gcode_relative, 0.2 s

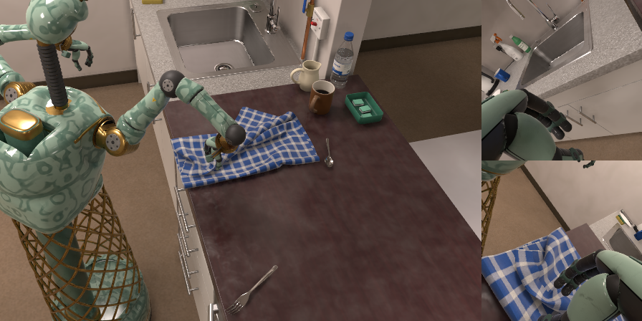R 204 -410 76, -2 -3 -100, 53 85 -4, 34, tips 13 16 104, 18 63 105, 4 63 105. L 346 190 102, 0 0 -100, -98 17 0, 22, tips 13 -22 105, 18 -57 106, 4 -57 106. Camera -709 -927 1173, 63 30 -72, 48 -88 5

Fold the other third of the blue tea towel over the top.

T1 G91 G1 X21.9 Y-3.8 Z11.5 A1.4 B-0.3 C-8.1 S34.7
T2 G91 G1 X-0.1 Y-0.4 Z0.1 A0.0 B0.0 C0.0 S22.5
